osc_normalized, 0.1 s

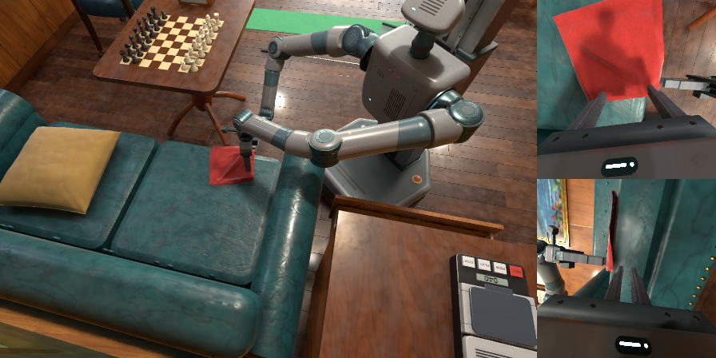R 542 -330 389, 71 70 12, 9 9 -99, 17. L 614 -234 478, 3 -2 -100, -53 -85 0, 96. Camera 885 471 1604, -22 -44 -87, -85 52 -5

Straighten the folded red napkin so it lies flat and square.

[0.018, 0.021, 0.011, -0.012, 0.004, 0.000, 0.73, -0.028, 0.016, 0.004, 0.002, 0.005, 0.000, -0.11]
